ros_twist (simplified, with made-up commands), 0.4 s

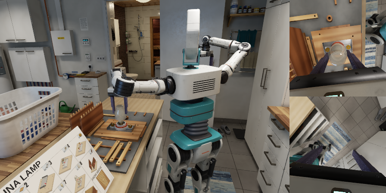R 349 -368 319, 0 0 -100, 0 -100 0, 128. L 208 457 153, 0 0 -100, -61 -80 0, 74. Base. Camera -895 761 647, 86 -38 -33, -42 -91 -3

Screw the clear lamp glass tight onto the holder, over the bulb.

right_twist: {linear: {x: 0.000, y: 0.000, z: 0.000}, angular: {x: 0.00, y: 0.00, z: 0.00}}
right_gripper: {position: 0.128}
left_twist: {linear: {x: -0.001, y: 0.000, z: -0.075}, angular: {x: 0.00, y: 0.00, z: 0.01}}
left_gripper: {position: 0.074}
cmd_vel: {linear: {x: 0.000, y: 0.000}, angular: {z: 0.000}}
